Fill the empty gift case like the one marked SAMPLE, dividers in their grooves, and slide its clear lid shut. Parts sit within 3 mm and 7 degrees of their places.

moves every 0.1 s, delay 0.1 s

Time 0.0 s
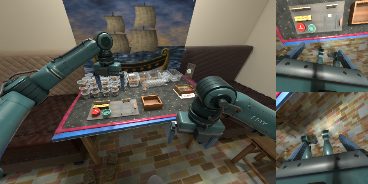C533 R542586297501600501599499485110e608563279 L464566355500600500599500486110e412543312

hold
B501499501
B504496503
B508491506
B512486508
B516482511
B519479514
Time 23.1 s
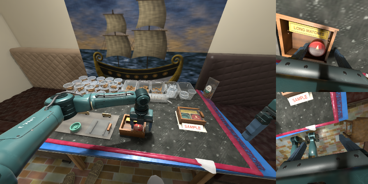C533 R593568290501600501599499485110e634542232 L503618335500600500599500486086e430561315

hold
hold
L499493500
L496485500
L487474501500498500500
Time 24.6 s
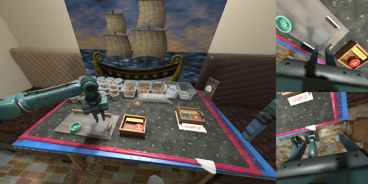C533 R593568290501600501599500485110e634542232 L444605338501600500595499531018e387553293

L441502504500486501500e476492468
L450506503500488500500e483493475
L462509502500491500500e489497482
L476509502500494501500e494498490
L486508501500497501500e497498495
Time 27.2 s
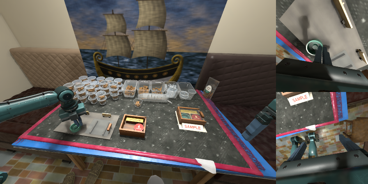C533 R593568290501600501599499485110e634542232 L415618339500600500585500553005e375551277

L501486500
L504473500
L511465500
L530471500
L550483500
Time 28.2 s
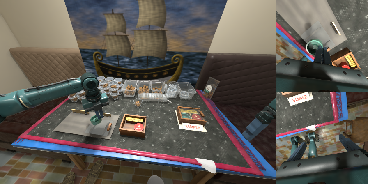C533 R593568290501600501599499485110e634542233 L451602340500600500585501553005e388550295

L559501501
L555501501
L550503501e537500520
L540506501e533501515
L530508501
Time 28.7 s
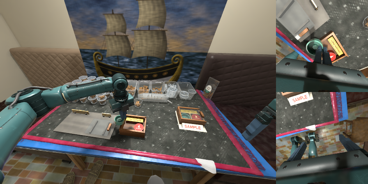C533 R593568290501600501599499485110e634542232 L479603340500600500585500553005e410553310

L520508500
L512506500
L505503500
hold
hold
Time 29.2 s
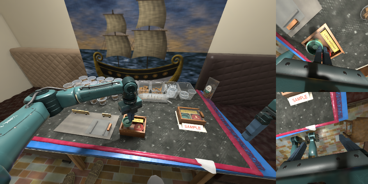C533 R593568290501600501599499485110e634542232 L489607341500600500585500553005e419555314

hold
L500507499500501499500
L500516498
L499522498
L500523499
L500518500
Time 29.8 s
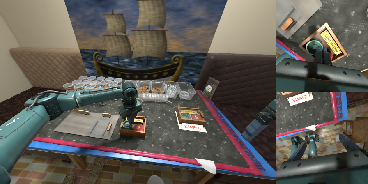C533 R593568290501600501599499485110e634542232 L489614340501600500585499552005e418559313

L500512500
L499506500
L499502500500500500514
L500501501500500500506
hold
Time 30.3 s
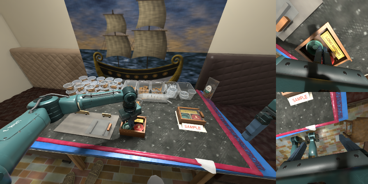C533 R593568290501600501599499485110e634542232 L489619340501600500585499552010e418561312

hold
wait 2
L500492500
L498484500
L490473503500497500500
L479468507500493500509e483483497
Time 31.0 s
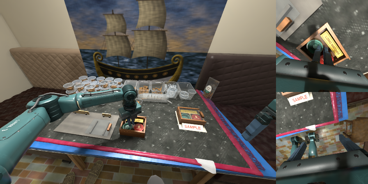C533 R593568290501600501599499485110e634542232 L488615340501600500585499552011e418560312

L461476512500487500500e472485491
L445488517499483500500e463490484
L437496519499481500500
L438499520500481501500
L437500520500481501500
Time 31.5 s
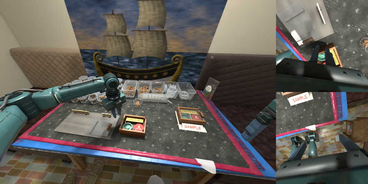C533 R593568290501600501599499485110e634542232 L469605346501600500572499569020e402554306

L436501520500482500500
L436501520500482500500
L438501520500481501500e483495485
L441502519500481501500e488495489
L445503518500483500500e492498492
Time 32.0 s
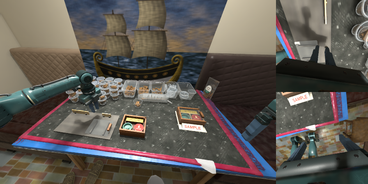C533 R593568290501600501599499485110e634542232 L430605358501600500539500592020e389552295

L454506515500486500500e496499496
L465509511500489501500
L477509507500493501500
L487507504500496501500
L495504502
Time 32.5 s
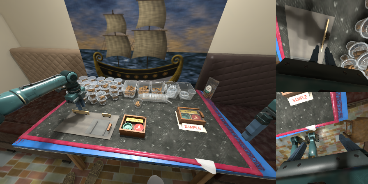C533 R593568290501600501599499485110e634542232 L408609365501600499516501599020e387552293

L499501501
hold
hold
L501503500501499500500
L501508500
L500513500
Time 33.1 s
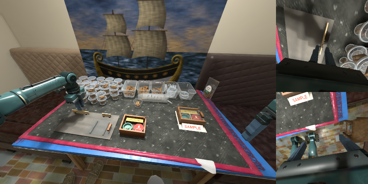C533 R593569290501600501599499485110e634542232 L406610366500600500514500599020e387553293

L501515501500500499500
L501512501
L501508500
hold
L500501500
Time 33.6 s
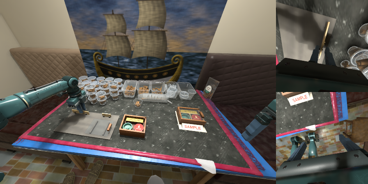C533 R593568290501600501599499485110e634542232 L407617366501600500514500599020e387555293

hold
L500500500500500500480
hold
hold
hold
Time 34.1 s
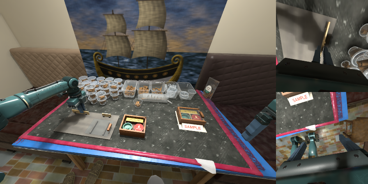C533 R593568290501600501599499485110e634542232 L407617366501600500514500599011e387555293

hold
hold
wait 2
L500493500
L500485500
L501475500
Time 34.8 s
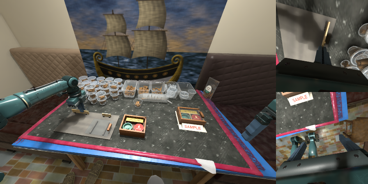C533 R593568290501600501599499485110e634542232 L407615366501600500514500599003e387555293

L503470499500502500500
L508475498500510500500
L515484496500518500500
L522490494500525500500e501495502
L528493493500530500500e503496504
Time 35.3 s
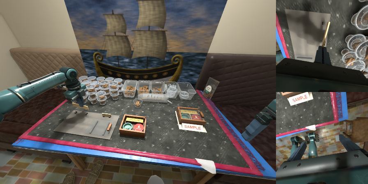C533 R593568290501600501599499485110e634542232 L412603364501600500533499595003e387551293

L530495492499533500500e504498504
L531498492499536500500e506500506
L533499491500537500500e506500506
L535500491500537500500
L535500491500538500500
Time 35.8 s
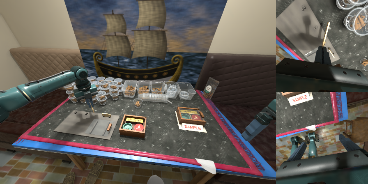C533 R593569290501600501599499485110e634542232 L429601360500600500584500554003e389550296

L535501491499538500500
L534501491500538500500
L534500491500538500500
L534500491500537500500e514499511
L535500491500537500500e514497511
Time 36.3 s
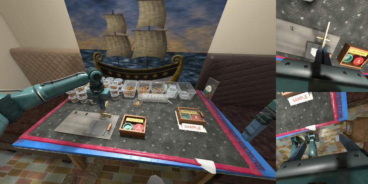C533 R593569290501600501599499485110e634542232 L448602355500600499599500484003e395552301

L535500491500538500500
L535500491499538500500
L535499491500537500500
L534500491500537500500
L533501491500538500500
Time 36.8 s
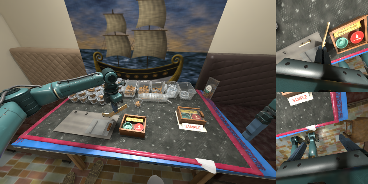C533 R593568290501600501599499485110e634542232 L467601350499600500563501423003e405551308

L531502492500537500500e521499510
L528503493500533500500e518498508
L524504494500529499500
L521507494500525499500
L518508495500520500500
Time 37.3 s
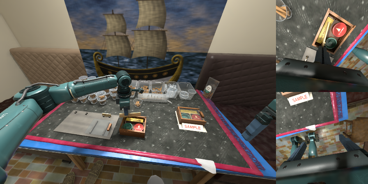C533 R593568290501600501599499485110e634542232 L483603347499600500505500400003e415551313

L513506497500514500500
L507504498501508500500
L503502499501504500500
hold
hold
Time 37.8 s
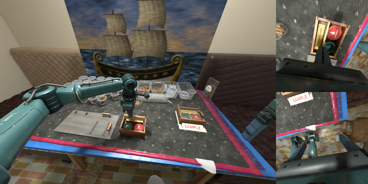C533 R593568290501600501599499485110e634542232 L488605345499600501485501401003e420553314

hold
L500501500
L500503499499499500500
L500505499
L500505499
L499505500
L498504500
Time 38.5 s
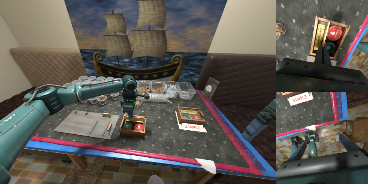C533 R593568290501600501599499485110e634542232 L488607345499600500486500401003e420553314

L497504501
L498504501
L499505500
L500505500
L500505500
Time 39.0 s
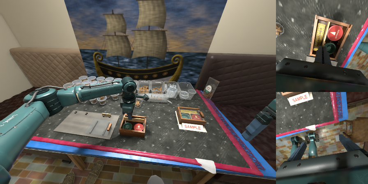C533 R593568290501600501599499485110e634542232 L487609345499600500486500401003e419555314

L500504500
L500503500
hold
hold
hold
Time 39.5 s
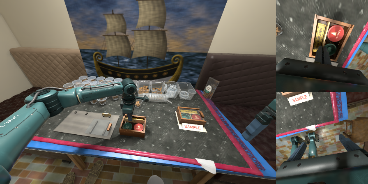C533 R593568290501600501599499485110e634542232 L487611345499600500486500401003e419555314

hold
L500501500
L500502500
L500504500
L500505499
L500505499
L500505500
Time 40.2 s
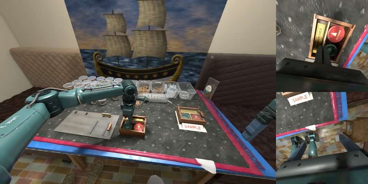C533 R593568290501600501599499485110e634542232 L487613345499600500486500401003e419556314

L500505500
L500504500
L500504500
L500504500
L500502500
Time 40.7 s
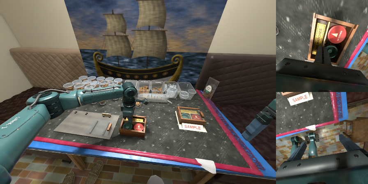C533 R593568290501600501599499485110e634542232 L487616345499600500486500401003e419557313

hold
hold
L500500500501500500514
L500500500501500500507
hold
hold
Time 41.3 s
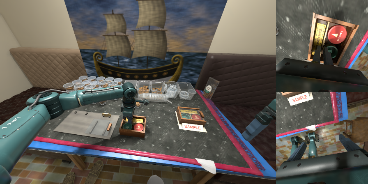C533 R593568290501600501599499485110e634542232 L487616345499600501486501401010e419558313

hold
hold
L500493500
L498485501
L487478506e490485499
L472475511499501500511
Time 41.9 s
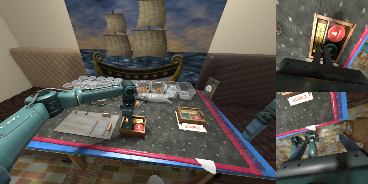C533 R593568290501600501599499485110e634542232 L487613345499600501486501401010e419556313

L457482515
L446492519
L444498521
L449502521
L458507517500500500500
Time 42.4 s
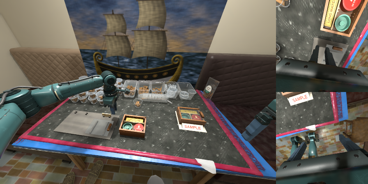C533 R593568290501600501599499485110e634542232 L461605355499600500486500401021e404552307

L467510513
L479509508
L489506505
L495503502
hold
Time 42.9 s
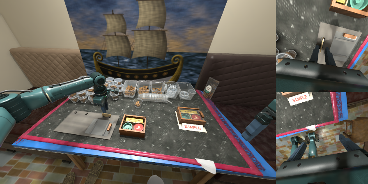C533 R593568290501600501599499485110e634542232 L447609360500600500486500401021e398553303

L500501500
hold
hold
hold
L500503499
L500508499
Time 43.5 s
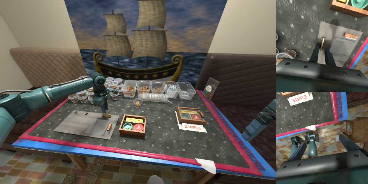C533 R593568290501600501599499485110e634542232 L447610360499600500486500401021e398553303

L500514500500499500500e500501500
L501516500
L501512500
L500508500
L500504500
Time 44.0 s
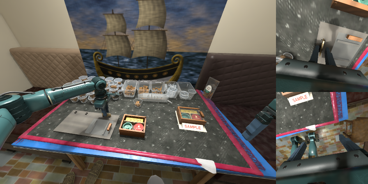C533 R593568290501600501599499485110e634542232 L447616360499600500486500401021e398554303

L500501500
hold
L500500500500500500480
hold
hold
hold
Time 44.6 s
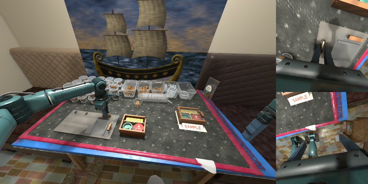C533 R593568290501600501599499485110e634542232 L447617360499600500486500401010e398555303

L500500500
hold
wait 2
L500494500
L500486500
L501475499
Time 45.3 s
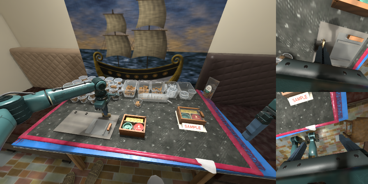C533 R593568290501600501599499485110e634542232 L447616360499600500486500401003e398554303

L503470498500498500500
L510475494499489500500
L518483490499480500500
L523490488500476500500
L526494487500475500500
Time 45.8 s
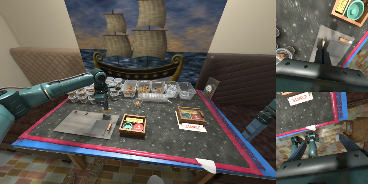C533 R593568290501600501599499485110e634542232 L452603357499600500503500400003e399550304

L530497485499471500500
L533499483499466500500e515500509
L535499482499464500500e516500509
L536499482500464499500e517501509
L536501482500464499500e518503509
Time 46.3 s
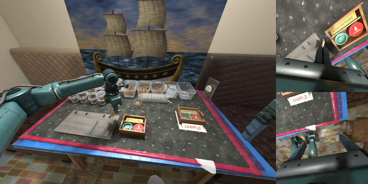C533 R593568290501600501599499485110e634542232 L469602349499600499557499418003e406551308

L533502482499465499500
L527503485499470500500
L522504488500475500500
L520507490500478499500
L519508491500481499500
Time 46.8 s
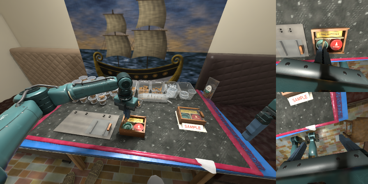C533 R593568290501600501599499485110e634542232 L485603340500600499593499464003e415553313

L514507493500487500500
L508505496500492500500
hold
hold
L499500500500500500500
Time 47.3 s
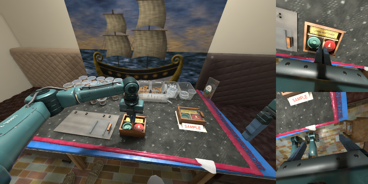C533 R593568290501600501599499485110e634542232 L491606337501600499599498486003e420555314

hold
L500500500
L500502500500500501500
L500504500500499501500
L500506500500499501500
L500506499
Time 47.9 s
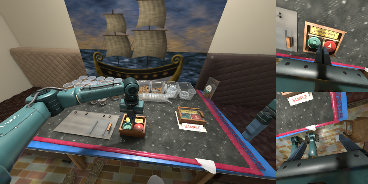C533 R593568290501600501599499485110e634542232 L491606337501600499599499487003e420556314

L500505498
L500504497
L500503498
L500503499
hold
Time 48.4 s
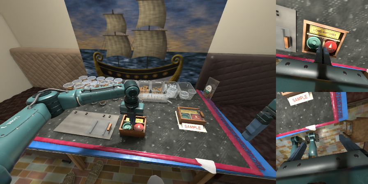C533 R593568290501600501599499485110e634542232 L491609336500600499599500487003e420557314

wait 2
L500501500
L500501500501501501500
L500502501
L500503501
L500505500
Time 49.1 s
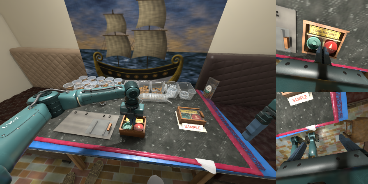C533 R593568290501600501599499485110e634542232 L491610336499600500599501486003e420557314

L500505500
L500505500
L500505500
L500505500
L500505500
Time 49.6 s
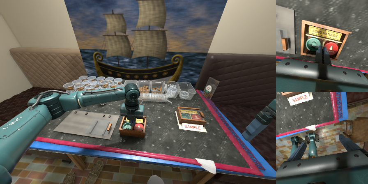C533 R593568290501600501599499485110e634542232 L491613336499600500599501486003e420558313

L500505500
L500505500e500499500
L500504500
hold
hold
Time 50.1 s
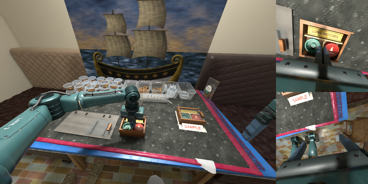C533 R593568290501600501599499485110e634542232 L491616336499600500599501486003e420559313

hold
L500500500500500500515
L500500500500500500506
hold
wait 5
L500494500
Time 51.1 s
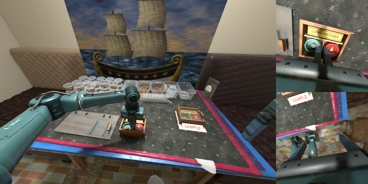C533 R593568290501600501599499485110e634542232 L491616336499600500599501486008e420559313

L498488500
L491481500
L481477500500500500523
L466481500
L453489500
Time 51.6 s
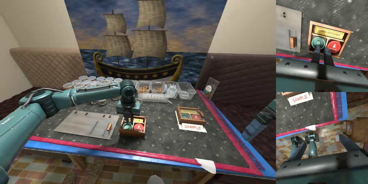C533 R593568290501600501599499485110e634542232 L485607336500600500599500486018e416556313

L451497500
L456503500e464496479
L465507499e473498482
L473509499500500500500e480500485
L483508500
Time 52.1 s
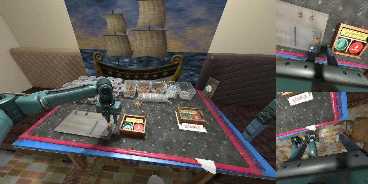C533 R593568290501600501599500485110e634542232 L462607336500600500599500486031e397554302

L490506500
hold
L499501500
hold
hold
L500506500499501500500
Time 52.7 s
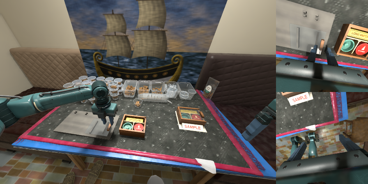C533 R593568290501600501599499485110e634542232 L458609336500600500599500486031e393554299

L499512500
L499516500
L499517500
L500514500
L500510500
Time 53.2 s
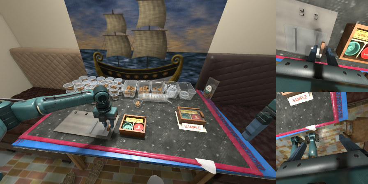C533 R593568290501600501599499485110e634542232 L458616336500600499599500485031e393556299

L500505500
hold
hold
L500500500500500500470
hold
